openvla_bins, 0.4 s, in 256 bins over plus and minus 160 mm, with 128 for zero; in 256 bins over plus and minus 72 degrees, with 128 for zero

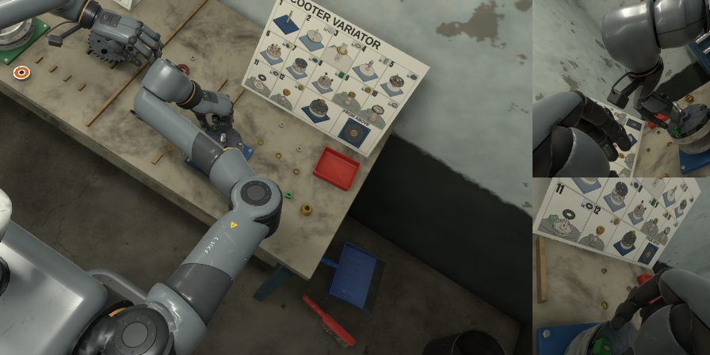R -125 -133 1129, -5 56 83, 96 -21 20, 15, tips 16 24 124, 25 68 125, 6 44 75, -13 40 66. L -289 -278 1073, 37 48 80, -89 -5 44, 31, tips 17 -23 123, 26 -70 124, 6 -71 125, -15 -71 121. Base. Camera 1106, 17 -38 -91

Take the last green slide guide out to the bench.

127 130 133 128 128 128 39 128 128 128 128 128 128 128 128 128 128 128 128 128 128 128 128 128 128 82 128 128 128 128 128 128 128 128 128 128 128 128 128 128 128
